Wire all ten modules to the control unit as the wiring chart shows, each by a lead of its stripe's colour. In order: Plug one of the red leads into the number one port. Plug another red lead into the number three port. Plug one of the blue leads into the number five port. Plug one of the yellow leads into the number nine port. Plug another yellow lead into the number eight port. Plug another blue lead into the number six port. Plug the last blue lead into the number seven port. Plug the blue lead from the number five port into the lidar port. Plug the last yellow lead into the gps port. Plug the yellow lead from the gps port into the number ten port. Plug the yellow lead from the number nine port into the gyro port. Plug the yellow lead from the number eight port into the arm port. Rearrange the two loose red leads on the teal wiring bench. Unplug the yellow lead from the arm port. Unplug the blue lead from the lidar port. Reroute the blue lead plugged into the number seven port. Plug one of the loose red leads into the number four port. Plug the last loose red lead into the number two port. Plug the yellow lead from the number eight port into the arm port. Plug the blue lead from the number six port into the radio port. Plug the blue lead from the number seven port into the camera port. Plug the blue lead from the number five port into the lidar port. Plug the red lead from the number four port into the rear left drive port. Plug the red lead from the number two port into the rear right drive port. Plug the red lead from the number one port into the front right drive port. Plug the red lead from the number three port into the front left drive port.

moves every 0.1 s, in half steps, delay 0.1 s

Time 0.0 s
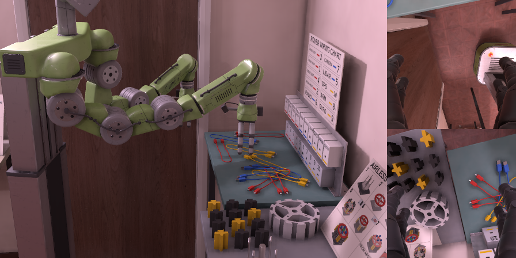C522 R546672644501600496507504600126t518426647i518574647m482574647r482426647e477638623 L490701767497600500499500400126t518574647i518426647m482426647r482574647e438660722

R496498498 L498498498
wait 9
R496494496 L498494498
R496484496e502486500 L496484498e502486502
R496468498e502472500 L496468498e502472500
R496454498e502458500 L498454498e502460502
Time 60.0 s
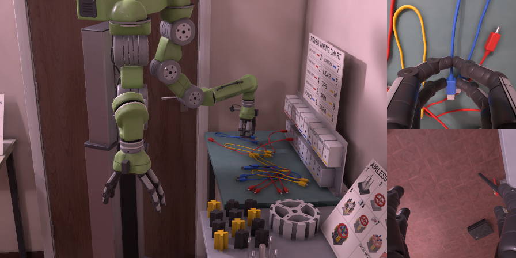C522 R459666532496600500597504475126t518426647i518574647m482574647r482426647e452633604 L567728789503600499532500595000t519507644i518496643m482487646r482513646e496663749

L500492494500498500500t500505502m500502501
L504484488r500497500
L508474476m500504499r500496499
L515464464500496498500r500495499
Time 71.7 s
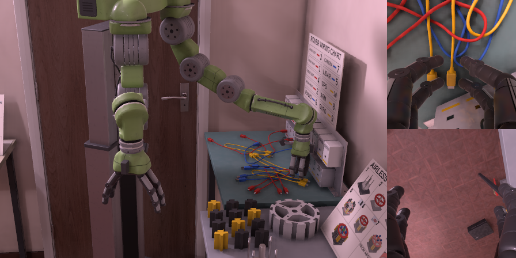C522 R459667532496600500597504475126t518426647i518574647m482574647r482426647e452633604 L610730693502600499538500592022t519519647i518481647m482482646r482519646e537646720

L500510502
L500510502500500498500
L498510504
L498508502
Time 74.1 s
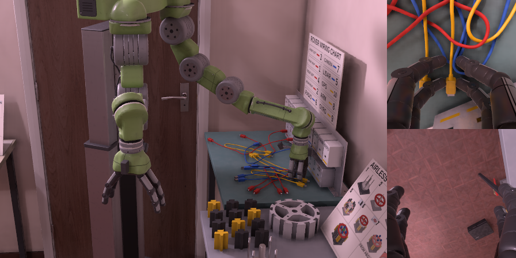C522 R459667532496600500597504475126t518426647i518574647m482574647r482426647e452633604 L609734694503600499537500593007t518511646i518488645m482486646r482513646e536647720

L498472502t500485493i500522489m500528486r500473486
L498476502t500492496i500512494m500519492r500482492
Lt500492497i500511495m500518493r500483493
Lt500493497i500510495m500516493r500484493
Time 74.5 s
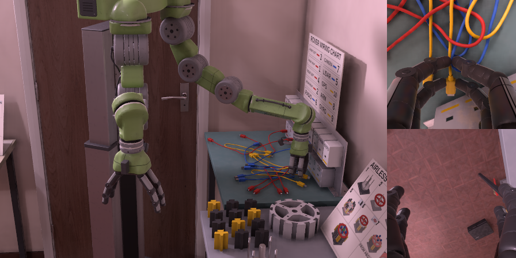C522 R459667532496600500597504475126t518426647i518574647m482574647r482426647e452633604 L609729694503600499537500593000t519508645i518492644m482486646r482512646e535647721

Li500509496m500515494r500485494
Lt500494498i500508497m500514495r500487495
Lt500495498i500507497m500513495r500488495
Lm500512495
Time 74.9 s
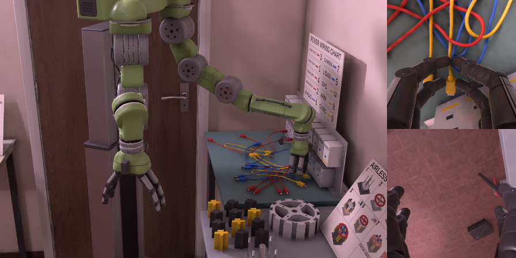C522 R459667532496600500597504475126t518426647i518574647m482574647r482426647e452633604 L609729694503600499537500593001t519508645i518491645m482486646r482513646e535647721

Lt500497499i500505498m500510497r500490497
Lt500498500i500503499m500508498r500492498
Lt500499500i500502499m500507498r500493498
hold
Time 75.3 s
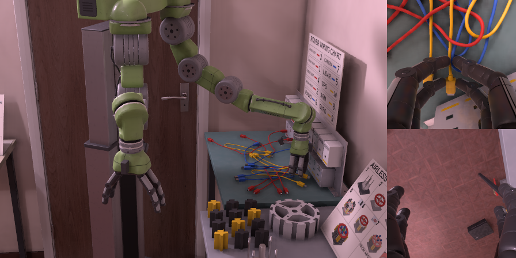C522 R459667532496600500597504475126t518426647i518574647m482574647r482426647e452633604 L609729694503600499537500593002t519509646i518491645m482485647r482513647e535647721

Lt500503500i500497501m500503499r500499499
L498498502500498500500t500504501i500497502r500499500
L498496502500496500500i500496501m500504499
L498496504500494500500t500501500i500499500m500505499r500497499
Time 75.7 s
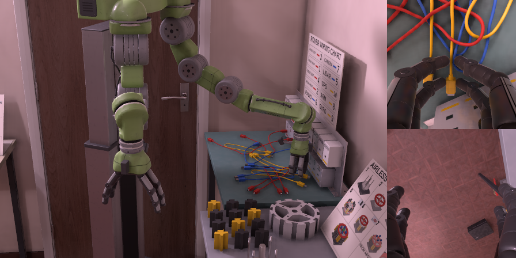C522 R459667532496600500597504475126t518426647i518574647m482574647r482426647e452633604 L609729694503600499536500593008t519512647i518488647m482485647r482515647e535647720

L498496504498492500500r500496499
L498496504498488498500m500505499
L496494506500482498500m500505499r500495499
L496492506500480498500m500506498r500494498
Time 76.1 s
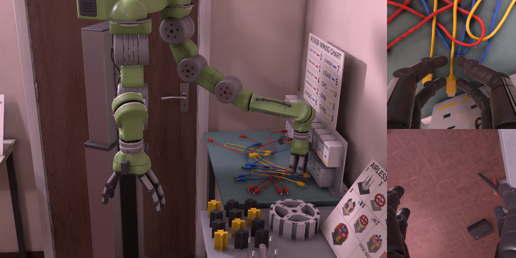C522 R459667532496600500597504475126t518426647i518574647m482574647r482426647e452633604 L609729695504600498529500596009t519513647i518487646m482486647r482515648e534647721

L496492504500478498500
L496492504498478498500m500506498r500493497
L496492506498478498500
L496494506500478498500m500507497r500493497
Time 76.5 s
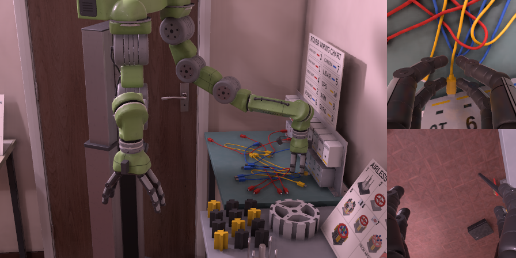C522 R459667532496600500597504475126t518426647i518574647m482574647r482426647e452633604 L608727696506600499513501599009t519513647i518487646m482486647r482514647e532648722

L496492506500478498500r500493497
L494494504500478498500r500492497
L496492504500478496500
L496494504500480498500m500508497r500491497
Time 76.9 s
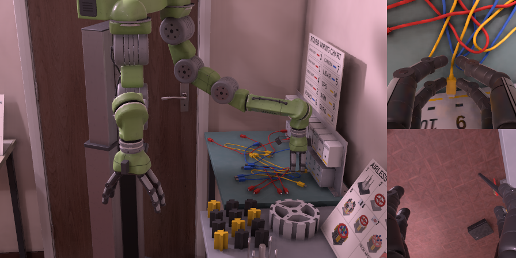C522 R459667532496600500597504475126t518426647i518574647m482574647r482426647e452633604 L607726697507600500499500600009t519513647i518487646m482486647r482514647e531648722

L498494504500482498500
L498496504500486498500
L498496504500492498500m500509497r500490497
L498496504500496500500
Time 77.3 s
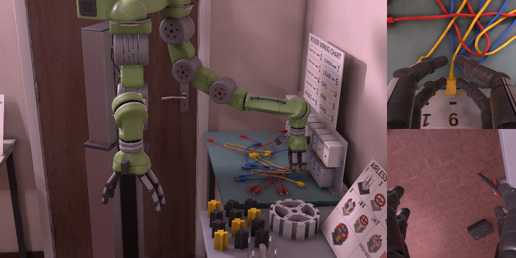C522 R459667532496600500597504475126t518426647i518574647m482574647r482426647e452633604 L606725697509600501485500599009t519513647i518487646m482486647r482514647e529649722

L498498502500498500500
Lm500510496r500490496
Lr500489496
hold
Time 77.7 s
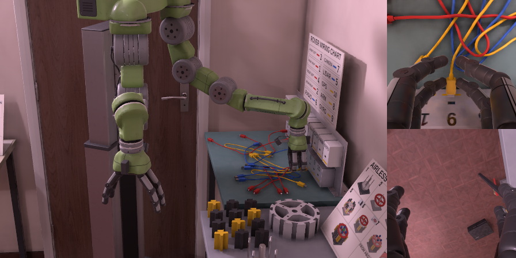C522 R459667532496600500597504475126t518426647i518574647m482574647r482426647e452633604 L606725697509600501484500599009t519513647i518487646m482486647r482514647e529649722

Lm500511496
hold
Lr500488496
hold
L500498502500500502500m500512495r500488495
L502498504500498504500
L504498504500498506500r500487495
L506498502500498508500m500513495
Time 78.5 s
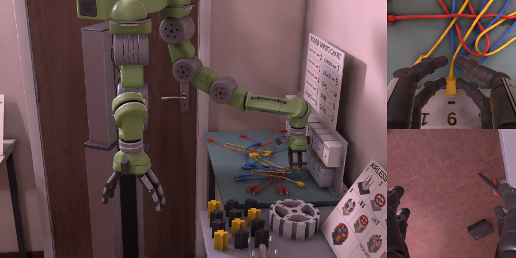C522 R459667532496600500597504475126t518426647i518574647m482574647r482426647e452633604 L606725698507600502483500599009t519513647i518487646m482486647r482513647e531647722

L506498502500498508500r500487495
L508496504500498508500
L508496504498498510500
L508496504498498508500m500514494
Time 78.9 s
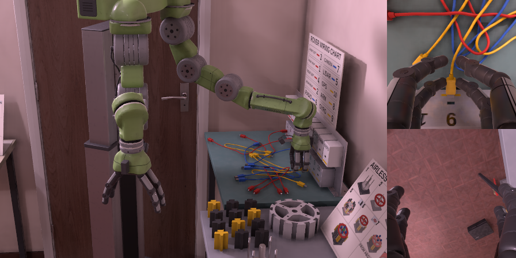C522 R459667532496600500597504475126t518426647i518574647m482574647r482426647e452633604 L608725698501600502482498598009t519513647i518487646m482486647r482513647e538643721

L506498504500498504500r500486494
L504498504
L502498502
Lm500515494
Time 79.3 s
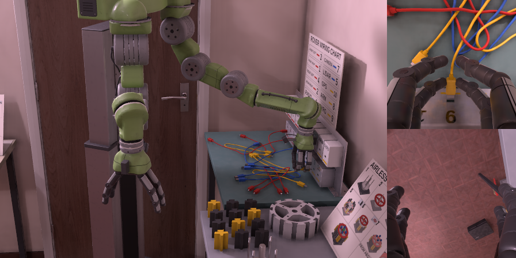C522 R459667532496600500597504475126t518426647i518574647m482574647r482426647e452633604 L609725698498600502481498598009t519513647i518487646m482486647r482513647e540641720

hold
Lr500485494
hold
Lm500516494
Lr500485493
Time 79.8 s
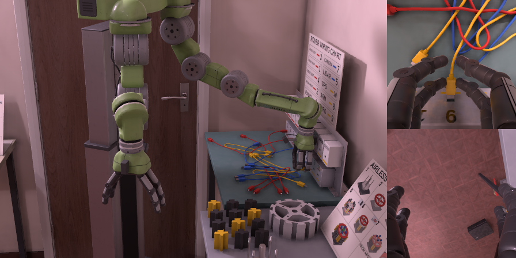C522 R459667532496600500597504475126t518426647i518574647m482574647r482426647e452633604 L609725698498600502481498598009t519513647i518487646m482486647r482513647e540641720

L498498504
Lr500484493
hold
Lm500517493
hold
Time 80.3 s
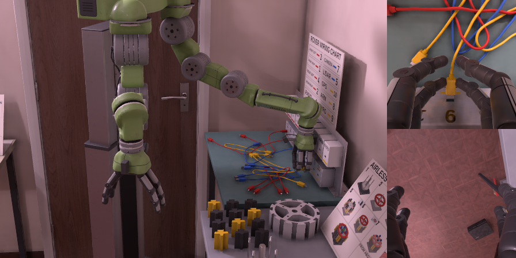C522 R459667532496600500597504475126t518426647i518574647m482574647r482426647e452633604 L609724698498600502481498598009t519513647i518487646m482486647r482513647e540641720

hold
hold
Lm500518492r500483493
hold
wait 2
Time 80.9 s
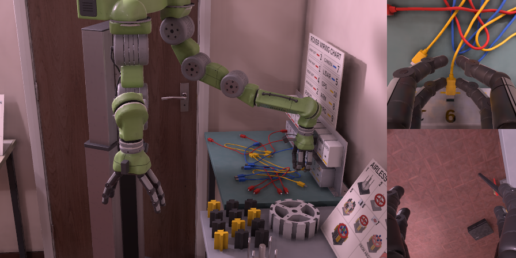C522 R459667532496600500597504475126t518426647i518574647m482574647r482426647e452633604 L609724698498600502481498598009t519513647i518487646m482487647r482513647e540641720

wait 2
L500498504m500519491r500482492
L502500504
hold
L502502502
L502502502
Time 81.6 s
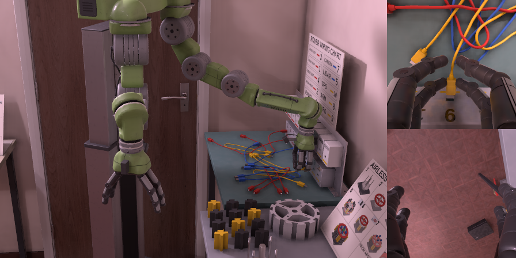C522 R459667532496600500597504475126t518426647i518574647m482574647r482426647e452633604 L610725698498600502481498598009t519513647i518487646m482487647r482513647e541640720

L504502504m500519491r500481492
L506500504
L506500502m500520491
L506498502
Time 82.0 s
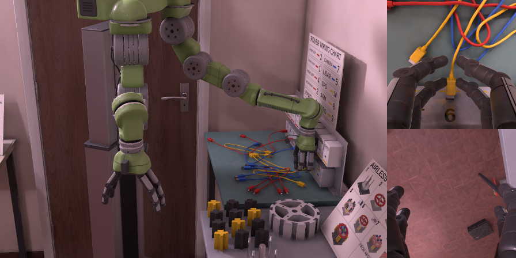C522 R459667532496600500597504475126t518426647i518574647m482574647r482426647e452633604 L611726698498600502481498598009t519513647i518487646m482487647r482513647e543639720

L502496502
L502496504500498496500r500480491
L502496504500498494500
L500496504500500494500
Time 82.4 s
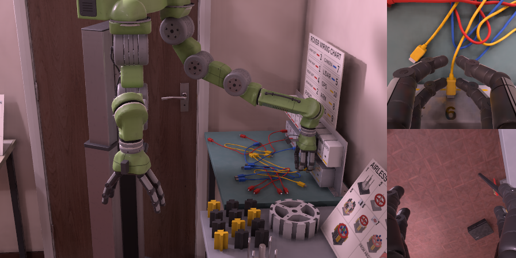C522 R459667532496600500597504475126t518426647i518574647m482574647r482426647e452633604 L612725698499600502481498598009t519513647i518487646m482487647r482513647e543639720

L500496504500500494500
hold
L502496502m500521491
L502496502500498498500r500479491
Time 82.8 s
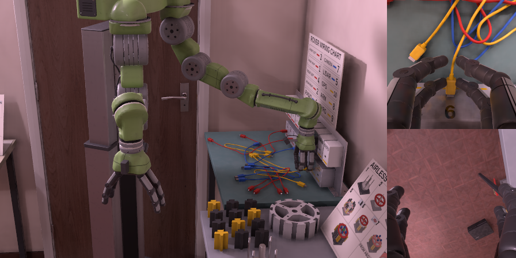C522 R459667532496600500597504475126t518426647i518574647m482574647r482426647e452633604 L612725698502600502480499598009t519513647i518487646m482487647r482513647e540641720

hold
Lm500521490
hold
Lm500522490r500479490
Lt500497500i500502500m500512495r500488495
Lt500495500i500504500m500504498r500496498
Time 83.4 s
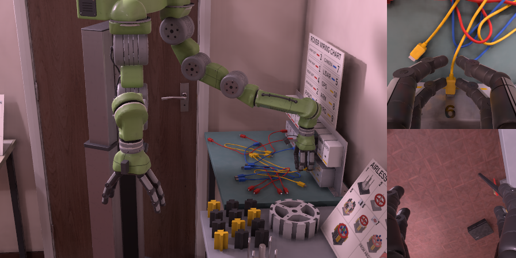C522 R459667532496600500597504475126t518426647i518574647m482574647r482426647e452633604 L612725698502600502480499598008t519512647i518488646m482487647r482513647e540641720

Lt500495500i500504500m500502499r500498499
Lt500495500i500504500m500502499r500498499
Lt500496500i500504500m500501499r500499499
Lt500497500i500504500
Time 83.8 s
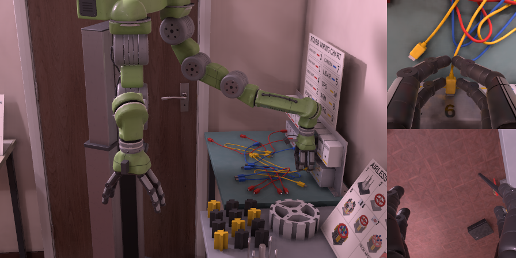C522 R459667532496600500597504475126t518426647i518574647m482574647r482426647e452633604 L612725698503600502479499598000t519506647i518492647m482485647r482515647e540641720

Lt500497498i500505497m500507497r500493497
L500498502t500488493i500518490m500521491r500479491
L504498504t500477486i500532479m500535481r500465481
L506498504t500471481i500539471m500542472r500457472
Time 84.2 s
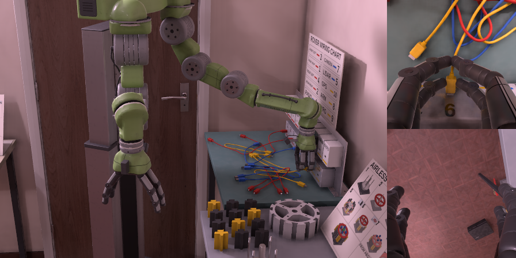C522 R459667532496600500597504475126t518426647i518574647m482574647r482426647e452633604 L613725698502600502480499598000t519504646i518494645m482487646r482513646e541641720

L508496504500500498500m500542472r500458472
L510496504
L512498504
L512498504
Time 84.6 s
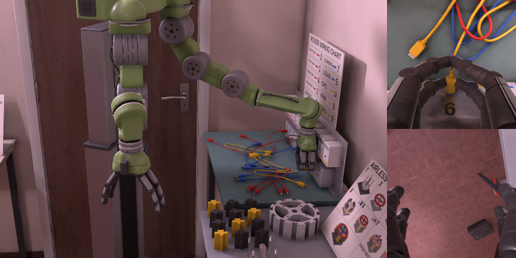C522 R459667532496600500597504475126t518426647i518574647m482574647r482426647e452633604 L613725698503600502480499598000t519503645i518494645m482487646r482512646e541641720

L512496504
L510496504e504504500
Le500506500
hold
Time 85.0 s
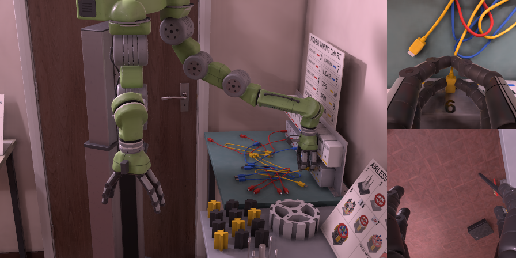C522 R459667532496600500597504475126t518426647i518574647m482574647r482426647e452633604 L614725698503600502480499598000t519503645i518494645m482487646r482512646e542641720

hold
L502496502
L498496502
L496498502
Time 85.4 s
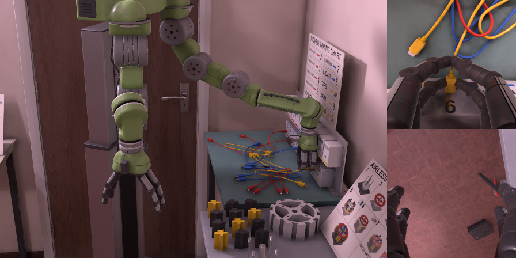C522 R459667532496600500597504475126t518426647i518574647m482574647r482426647e452633604 L614725698503600502480499598000t519503645i518494645m482487646r482512646e542641720

L494498502
hold
hold
Lt500474482i500537472m500541473r500459473
Lt500482489i500528482m500532482r500468482
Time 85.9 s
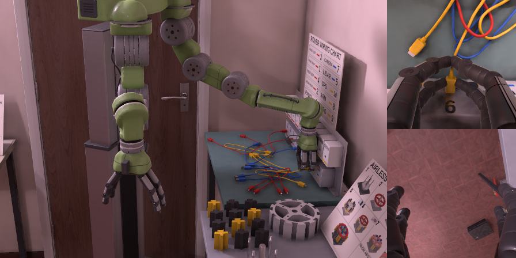C522 R460667532496600500597504475126t518426647i518574647m482574647r482426647e452633604 L614725698503600502479499598000t519504645i518494645m482487646r482512646e541642720

Lt500500497i500506495m500512494r500489494
Lt500513501i500489501m500496500r500504500
L494498502t500514502i500487502m500494501r500506501
Lt500511502m500494501r500506501
Lr500505501
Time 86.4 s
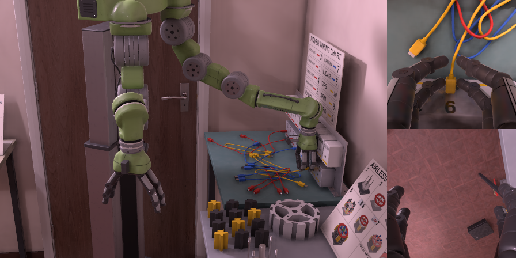C522 R459667532496600500597504475126t518426647i518574647m482574647r482426647e452633604 L614725698503600502480499598017t519517647i518484646m482482647r482517647e541642720

Lm500499500r500502500
Li500499500
Lm500501500r500499500
hold
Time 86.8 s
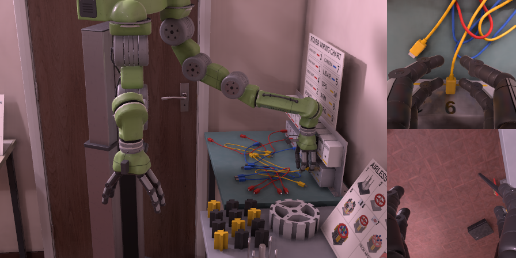C522 R459667532496600500597504475126t518426647i518574647m482574647r482426647e452633604 L614725698503600502480499598021t519519647i518482647m482481647r482519647e541642720

hold
L496496502
L496492502
L496490502
L494486502
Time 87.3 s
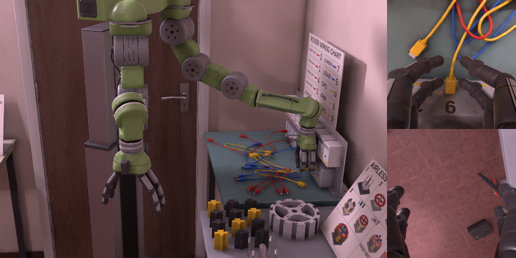C522 R459667532496600500597504475126t518426647i518574647m482574647r482426647e452633604 L613724698503600502480499598021t519519647i518482647m482481647r482519647e540642720

L488482502
L476470500
L462462501500498502500
L448452507500492500500
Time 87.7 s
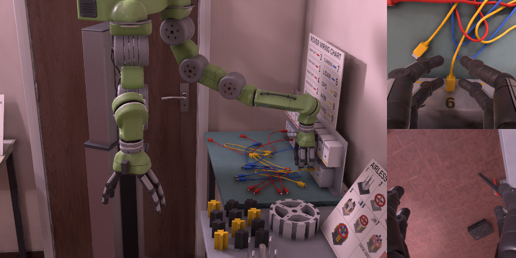C522 R460667532496600500597504475126t518426647i518574647m482574647r482426647e452633604 L610719698504600502479499598021t519519647i518482647m482481647r482519647e535644721

L442452513500484500500
L450466523498474502500
L467484531498468502500
L477498534500464502500
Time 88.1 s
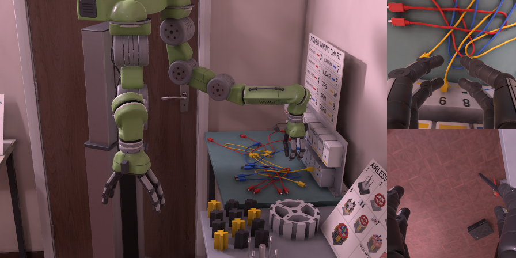C522 R459667532496600500597504475126t518426647i518574647m482574647r482426647e452633604 L599711701504600501466500594021t519519647i518482647m482481647r482519647e525646725

L483502536500462502500
L483502536500462502500
L481502534500464502500
L481500534500464500500
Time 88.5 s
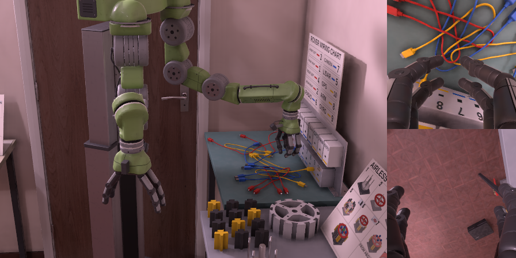C522 R460667532496600500597504475126t518426647i518574647m482574647r482426647e452633604 L594711708503600502442500581021t519519647i518482647m482481647r482519647e520647729

L481500534500464500500
L483502534500462500500
L483504534500462500500
L483504534500464500500
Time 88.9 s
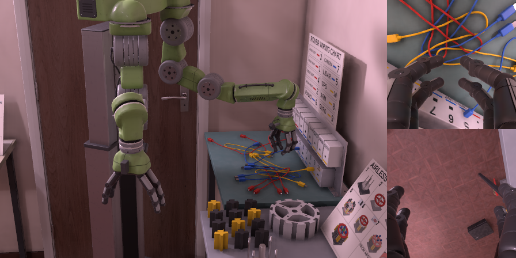C522 R459667532496600500597504475126t518426647i518574647m482574647r482426647e452633604 L589712714502600503422500562021t519519647i518482647m482481647r482519647e516647732

L483504534500464502500
L483502534500464500500
L483502534500464500500
L483502536500464500500
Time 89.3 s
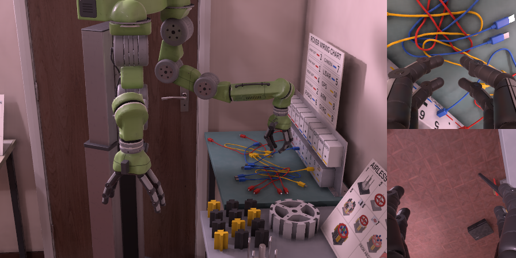C522 R459667532496600500597504475126t518426647i518574647m482574647r482426647e452633604 L585712720501600503409500542021t519519647i518482647m482481647r482519647e513648735

L483502534500464500500
L483502534500464500500
L483502534500464500500
L483502534500462500500
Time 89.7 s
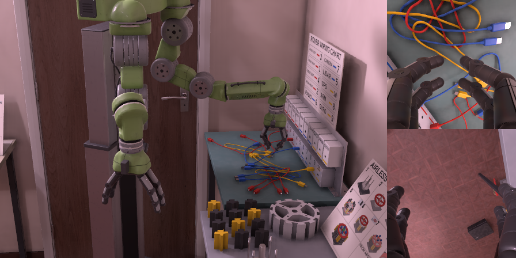C522 R459667532496600500597504475126t518426647i518574647m482574647r482426647e452633604 L580713727501600503401500514021t519519647i518482647m482481647r482519647e507648738

L481504534500462500500
L481502534500464500500
L481502534500464500500
L483502536500464500500e486504508
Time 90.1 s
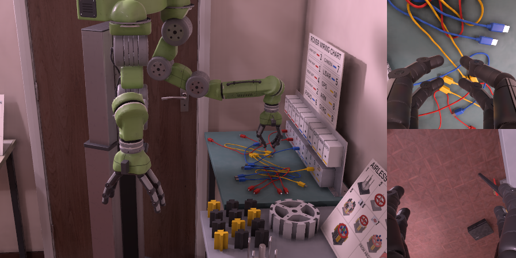C522 R459667532496600500597504475126t518426647i518574647m482574647r482426647e452633604 L576713732500600503401500486021t519519647i518482647m482481647r482519647e503647740

L485502534500464500500e486506506
L483502534502464500500
L483502534502464500500
L483508534500464502500
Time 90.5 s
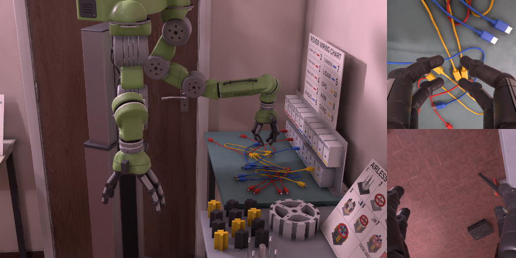C522 R459666532496600500597504475126t518426647i518574647m482574647r482426647e452633604 L572714738499600503408501460021t519519647i518482647m482481647r482519647e499648741

L483512532500464500500
L487526528500470500500
L488538520500480500500
L494538512500490500500
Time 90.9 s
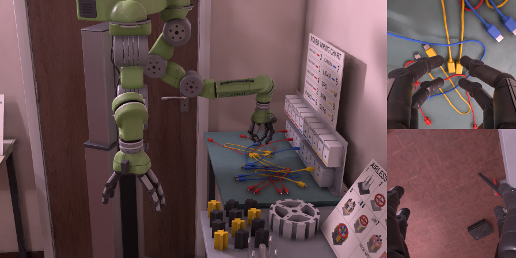C522 R459666532496600500597504475126t518426647i518574647m482574647r482426647e452633604 L569717743498600503419500441021t519519647i518482647m482481647r482519647e497648742

L496532506500496500500
L498524502
L498520502
L498514502
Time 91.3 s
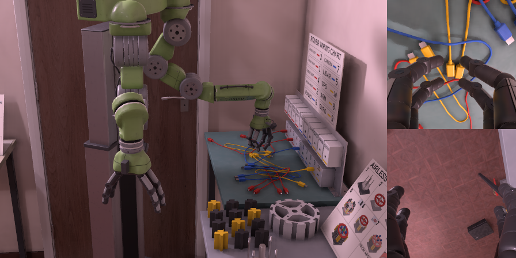C522 R459667532496600500597504475126t518426647i518574647m482574647r482426647e452633604 L568724744498600503422500437021t519519647i518482647m482481647r482519647e497651742

L498510502
L500506500
L500504500
hold
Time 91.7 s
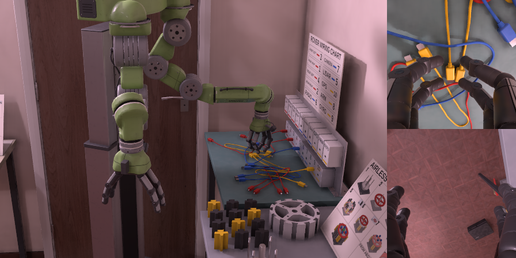C522 R459666532496600500597504475126t518426647i518574647m482574647r482426647e452633604 L568727744498600503422500437021t519519647i518482647m482481647r482519647e497651742

hold
hold
L498500504
L500502504
L502506504500498500500
